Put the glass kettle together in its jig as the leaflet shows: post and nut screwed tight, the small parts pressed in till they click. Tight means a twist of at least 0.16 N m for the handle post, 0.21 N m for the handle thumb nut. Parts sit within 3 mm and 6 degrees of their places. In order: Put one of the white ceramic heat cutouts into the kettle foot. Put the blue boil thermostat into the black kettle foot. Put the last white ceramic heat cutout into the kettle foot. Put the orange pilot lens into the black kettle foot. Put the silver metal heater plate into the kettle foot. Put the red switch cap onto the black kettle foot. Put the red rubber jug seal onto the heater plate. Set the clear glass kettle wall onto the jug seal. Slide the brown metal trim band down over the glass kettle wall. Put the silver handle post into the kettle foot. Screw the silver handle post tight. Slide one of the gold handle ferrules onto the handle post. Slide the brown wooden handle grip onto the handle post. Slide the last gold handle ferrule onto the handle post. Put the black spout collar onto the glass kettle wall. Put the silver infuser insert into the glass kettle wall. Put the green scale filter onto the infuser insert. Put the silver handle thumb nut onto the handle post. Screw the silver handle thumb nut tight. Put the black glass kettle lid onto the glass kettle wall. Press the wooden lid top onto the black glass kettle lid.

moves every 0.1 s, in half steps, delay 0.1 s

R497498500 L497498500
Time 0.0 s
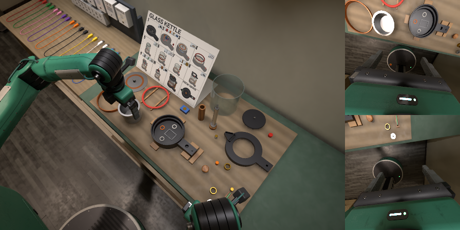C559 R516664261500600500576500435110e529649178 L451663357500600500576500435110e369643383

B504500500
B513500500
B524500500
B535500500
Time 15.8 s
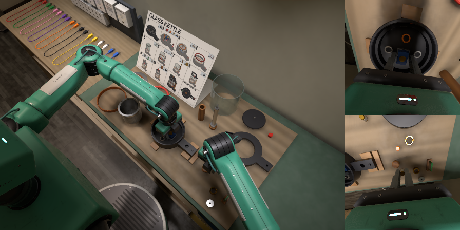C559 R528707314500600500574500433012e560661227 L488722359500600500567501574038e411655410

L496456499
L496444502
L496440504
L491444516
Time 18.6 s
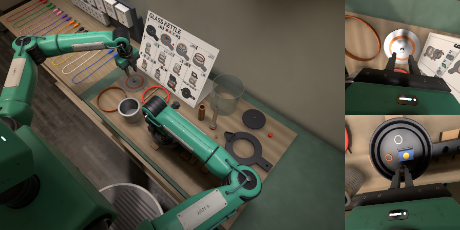C559 R478718355500600500574500433012e544673290 L439710439500600499568501574034e348650419

R500514497
L500496497
hold
hold
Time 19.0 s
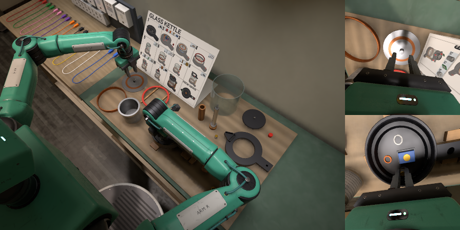C559 R478721355500600500574500433012e544674290 L438711439500600500568500574034e348650419

hold
hold
R503498494 L501498496
L503496494
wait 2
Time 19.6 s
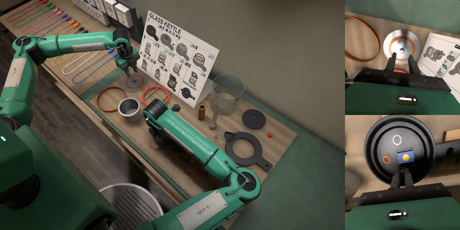C559 R478721355500600500574500433012e544674290 L439711439500600500568500574034e348650419

hold
R500500497
hold
R501500496
R503500494
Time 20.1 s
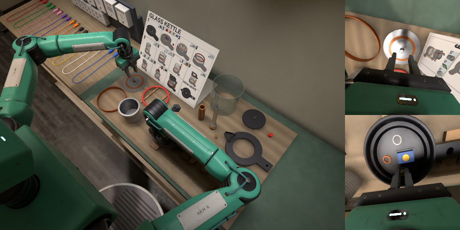C559 R478721355500600500574500433012e544674289 L439711439500600500568500574034e348650419

hold
R501500496
R500502497
hold
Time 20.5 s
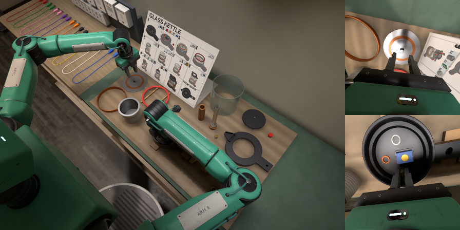C559 R479722354500600500574500433012e545674289 L439711439500600500568500574034e348650419

R499502499
R500504497
R500504497
R500504497
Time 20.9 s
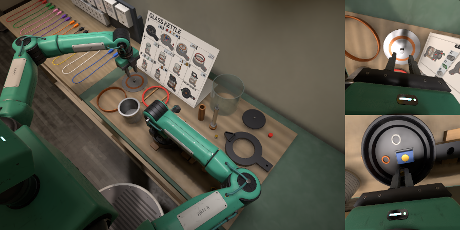C559 R478723354500600500574500433012e545674289 L439711439500600500568500574034e348650419

R500504497
L500498497
R501504499
R503506497
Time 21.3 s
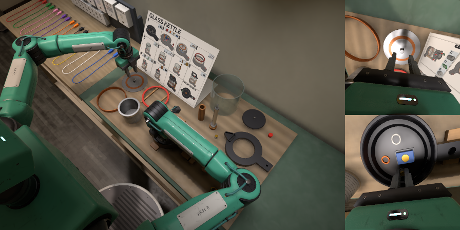C559 R478723354500600500574500433012e545675289 L439711439500600500568500574034e348650419

hold
R501498499
hold
hold
hold
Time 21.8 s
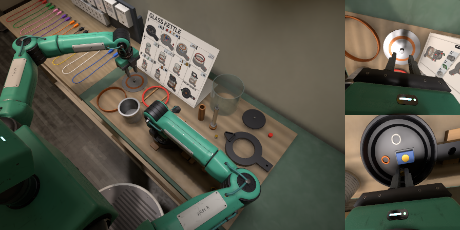C559 R478723354500600500574500433012e545675289 L439711439500600500568500574034e348650419

hold
hold
hold
R503496497
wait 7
R500498497500500500514
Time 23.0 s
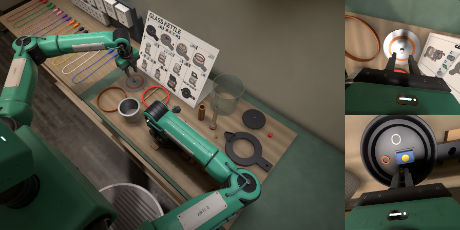C559 R478723354499600500574501433012e545675289 L439711439500600500568500574034e348650419

R500498497500500500511
hold
hold
hold
hold
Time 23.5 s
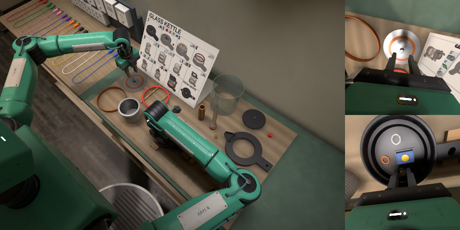C559 R478723354499600500574500433023e545675289 L439711439500600500568500574034e348650419

hold
R501492499
R500484497
R500470497
R501460496
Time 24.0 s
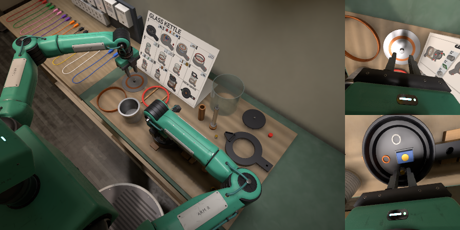C559 R478720354499600500574500433023e545673289 L439711439500600500568500574034e348650419

R511452497501498499500
R524454498503496497500
R542464499506492497500
R562476498507488496504
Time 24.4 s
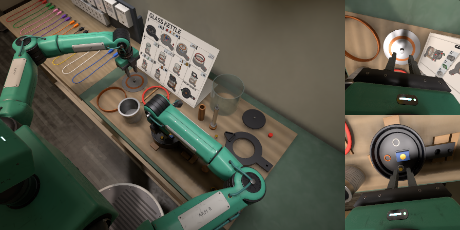C559 R483711354501600502576501435023e548668287 L439711439500600500568500574034e348650419

R579486498508486494500
R592492499511484494500
R598496499513482493497
R600498499513482493500
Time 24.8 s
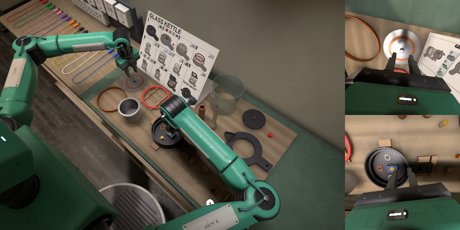C559 R502709354505599510583502445024e554665274 L439711439500600500568500574034e348650419

R596498497511482491500
R596496497511482491500
R592494499513482493500
R590496497511484494500
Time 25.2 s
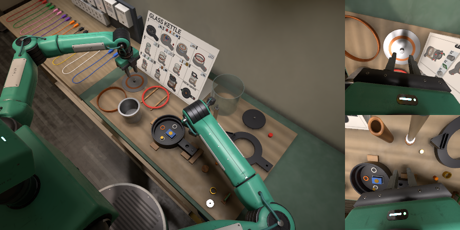C559 R523709354508598519590501457024e558663260 L439711439500600500568500574034e348650419

R578502499508486494500
R565510501508488494500
R544516503
R528520502503496497500
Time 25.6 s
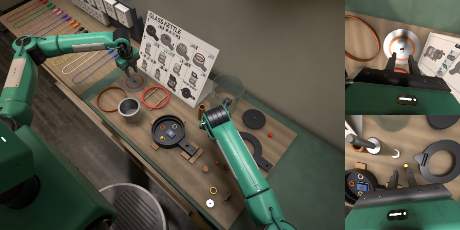C559 R537711355509596525593500464024e559663252 L439711439500600500568500574034e348650419

R514518502501498499500
R506514503
hold
R499500499
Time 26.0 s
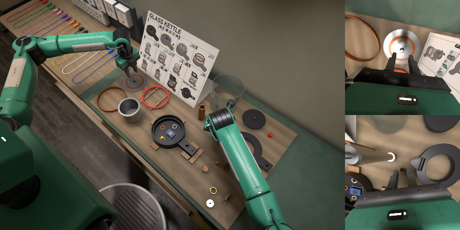C559 R539714356510596526594500465024e559665252 L439711439500600500568500574034e348650419

hold
hold
R500500497
R499504499
R499512499
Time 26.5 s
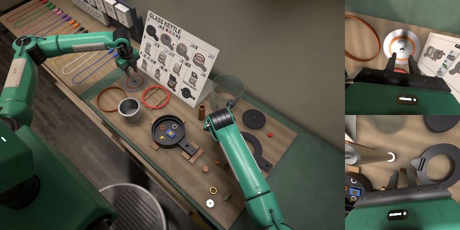C559 R539714355510596526594500465024e559665252 L439711439500600500568500574034e348650419

R499518499
R496524499
R496528499
R497526500
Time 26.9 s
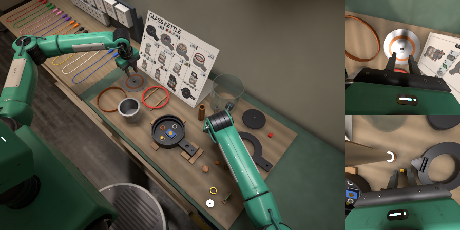C559 R539720356510596526594500465024e559667252 L439711439500600500568500574034e348650419

R497520500
R497514497
R497508497
hold
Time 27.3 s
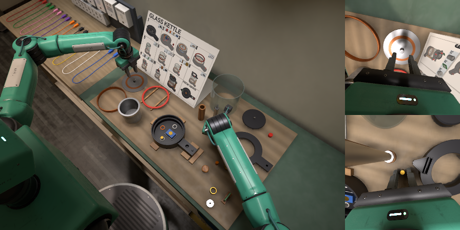C559 R538723356510596526594500465024e559669252 L439711439500600500568500574034e348650419

R499500499
hold
hold
R500498497500500500475
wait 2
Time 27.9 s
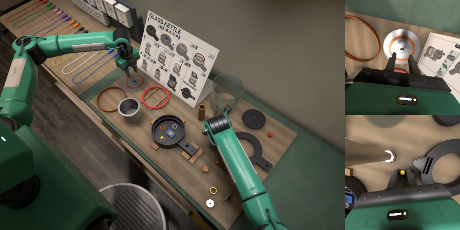C559 R538724356510596526594500465014e559669252 L439711439500600500568500574034e348650419

hold
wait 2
R499492499
R499484499
R498472496
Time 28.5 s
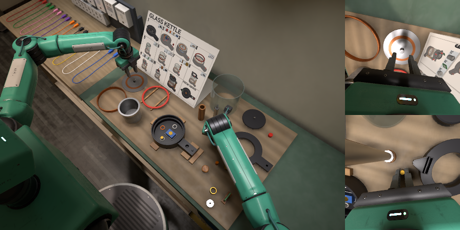C559 R538723356510596526594500465013e559668252 L439711439500600500568500574034e348650419

R497462494
R494452495
R490448496
R475456501
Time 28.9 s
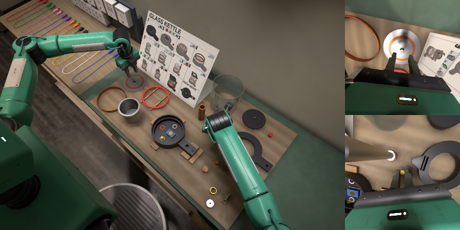C559 R537714355510596526594500465013e559665252 L439711439500600500568500574034e348650419

R456466508
R438478516
R424486522
R419492525
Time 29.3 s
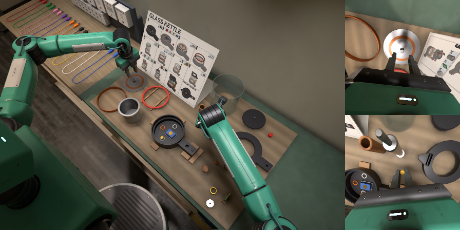C559 R527708358510596526594500465013e558663260 L439711439500600500568500574034e348650419

R414494526
R414494526
R415494529
R419496528
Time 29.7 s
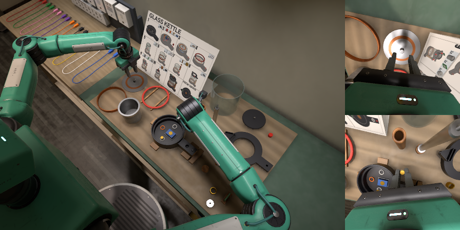C559 R509707364510596526594500465013e554664274 L439711439500600500568500574034e348650419

R424502525
R438512519
R455522513
R476530505
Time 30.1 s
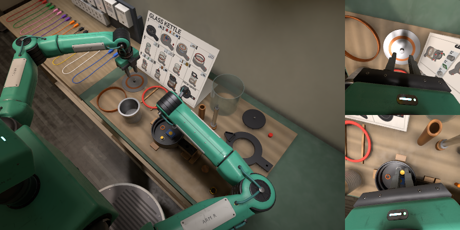C559 R494709369510596525594499465013e549666285 L439711439500600500568500574034e348650419

R489536500
R497536497
R499534499
R499524499
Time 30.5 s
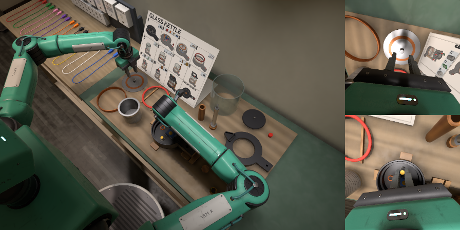C559 R492717370510596525594500465013e548670286 L439711439500600500568500574034e348650419

R499514499
hold
hold
hold
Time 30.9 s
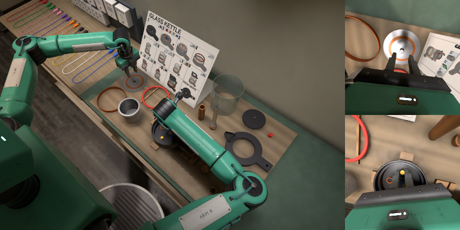C559 R492720370510596526594500465013e547671286 L439711439500600500568500574034e348650419

hold
R501500496
R500502494
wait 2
R501500496
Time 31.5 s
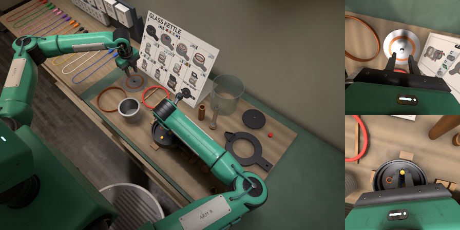C559 R492720370510596526594500465013e548671285 L439711439500600500568500574034e348650419

R501502496
hold
R500502497
R500504497
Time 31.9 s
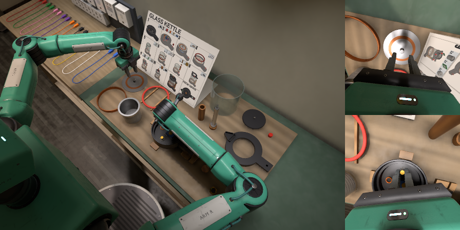C559 R492721369510596526594500465013e548671285 L439711439500600500568500574034e348650419

R500504497
R499504499
R499504499
R499506499
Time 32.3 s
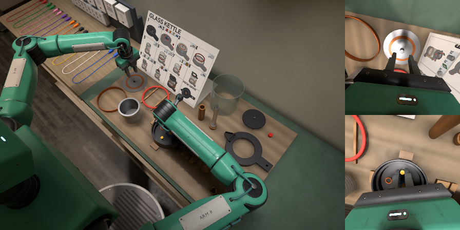C559 R492721369510596526594499465013e548672285 L439711439500600500568500574034e348650419

R499506499
R497504497
R497504497
R497506497
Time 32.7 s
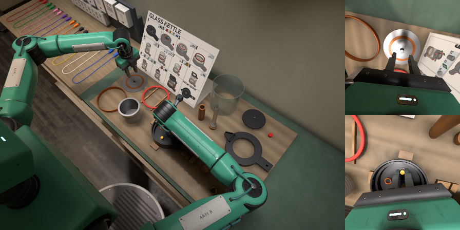C559 R492722369511596526594499465013e548672285 L439711439500600500568500574034e348650419

R499498499
hold
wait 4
R497496497
hold
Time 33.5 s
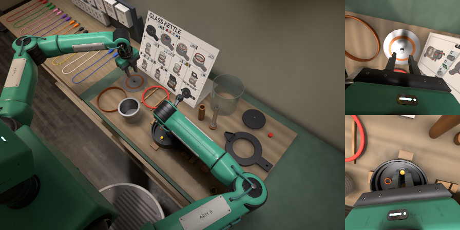C559 R492722369510596526594499465013e548672285 L439711439500600500568500574034e348650419

R497494497
hold
hold
hold
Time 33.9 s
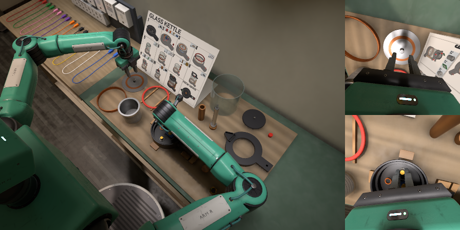C559 R492722369510596526594500465013e547672285 L439711439500600500568500574034e348650419

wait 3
R500498497500500500514
R500498497500500500509
hold
hold
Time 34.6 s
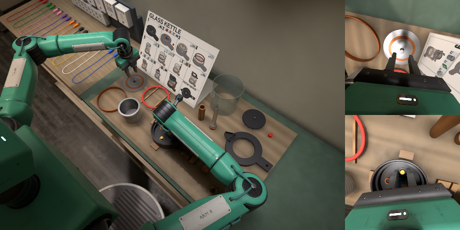C559 R492722369510596526594500465022e548672285 L439711439500600500568500574034e348650419

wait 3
R501492496
R503484497
R501472499
R499462499
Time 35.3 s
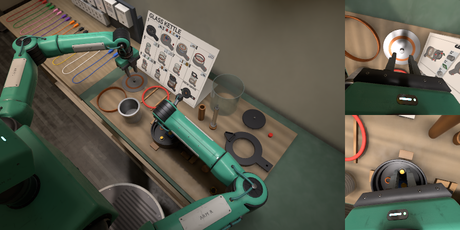C559 R492720369510596526594500465022e548670285 L439711439500600500568500574034e348650419

R500452497500502500500
R505450494501506501500
R512460487500514503500
R521474478499520504500
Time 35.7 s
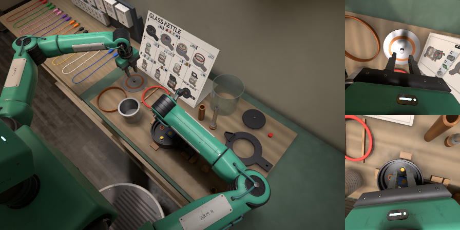C559 R493711369510596526593500462022e549666285 L439711439500600500568500574034e348650419

R526486472497526506500
R532494469497532506500
R532498467497534506500
R532498467497534506500
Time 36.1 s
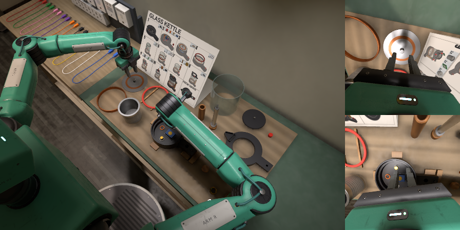C559 R498708363511597522583503444022e552666279 L439711439500600500568500574034e348650419

R532500467497534506500
R529500467499534504504
R529500467499534504500
R530498468497534506497
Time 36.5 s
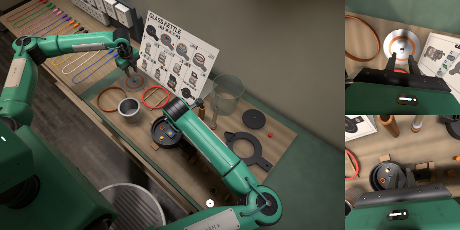C559 R505708357512598517566505425026e554667272 L439711439500600500568500574034e348650419

R532498469499534507500
R532496469499534507500
R530496468497534506500
R527498468497532506500
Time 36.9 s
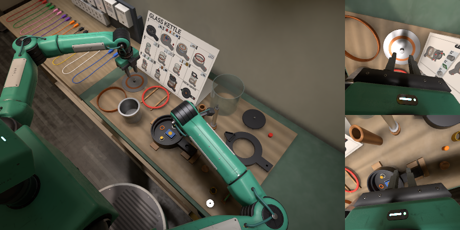C559 R512708350511599513544507411023e556667265 L439711439500600500568500574034e348650419

R530500468497534506500
R532500467497534506500
R530500468497534506500
R529498469497532506500
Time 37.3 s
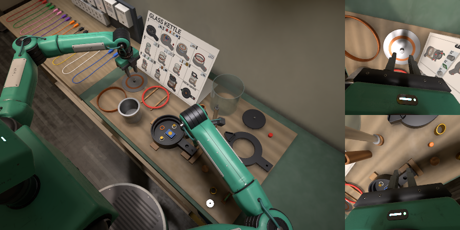C559 R518708344509599508521506402023e558668258 L439711439500600500568500574034e348650419

R530498468497534506500
R530498468497534506500
R530498468499534504500
R530498465499534504500
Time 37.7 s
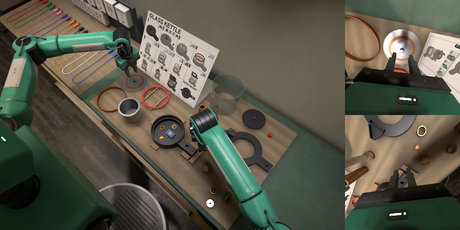C559 R525708338507600505496505400023e559668250 L439711439500600500568500574034e348650419

R529500467499534507500
R532498469499534507504
R530498471497532506500
R526500470497530506500
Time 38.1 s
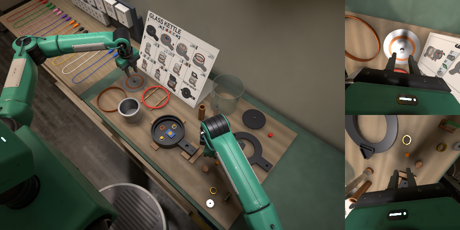C559 R532708331503600502470503405027e559667242 L439711439500600500568500574034e348650419

R522508474499526504497
R519514480500520503500
R512520487499512501500
R507520493499506501500
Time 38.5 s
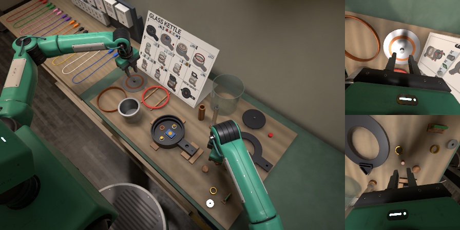C559 R536710326500600501454501411024e559668236 L439711439500600500568500574034e348650419

R503518494
R501512496
hold
hold
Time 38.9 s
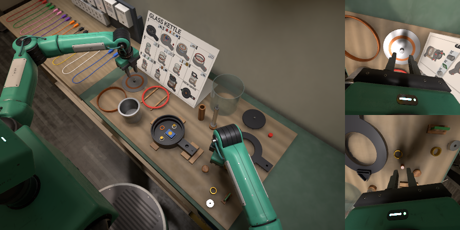C559 R537714326500600500453500412024e559669235 L439711439500600500568500574034e348650419

hold
hold
hold
R497498500
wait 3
R499502499
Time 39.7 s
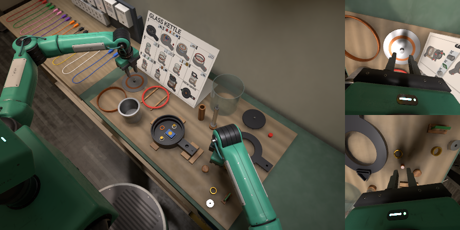C559 R537714326500600500453500412024e559669235 L439711439500600500568500574034e348650419

R499506499
R499514499
R497520497
R497526497
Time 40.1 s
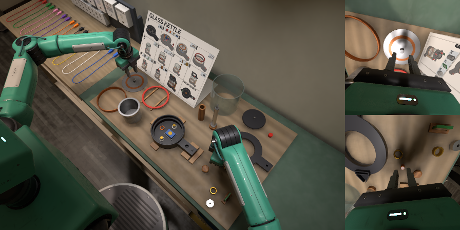C559 R537717326500600500453500412024e559670235 L439711439500600500568500574034e348650419

R496530499
R497526500
R497522500
R499516499
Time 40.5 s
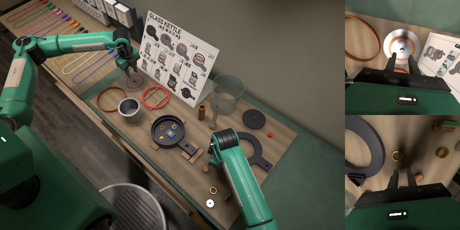C559 R536723326500600500453500412024e558673235 L439711439500600500568500574034e348650419

R500510500
hold
hold
hold
R499498499500502500476
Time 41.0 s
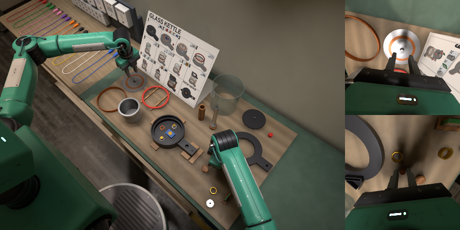C559 R536724326500600500453500412024e558673235 L439711439500600500568500574034e348650419

hold
hold
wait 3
R499492499
R497484497
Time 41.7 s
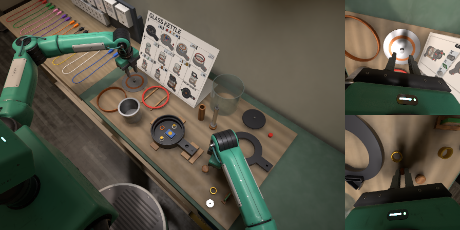C559 R536724326500600500452500412012e558673235 L439711439500600500568500574034e348650419

R497470500
R496458502
R492448503
R489446506
